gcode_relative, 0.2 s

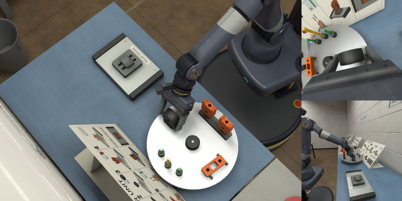R 572 171 35, 46 32 -83, 26 -94 -21, 84. Base. Camera 842 655 1482, -15 -37 -92, -90 44 -2

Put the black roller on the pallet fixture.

G91 G1 X-0.6 Y0.3 Z-0.2 A-0.1 B0.0 C0.0 S45.7
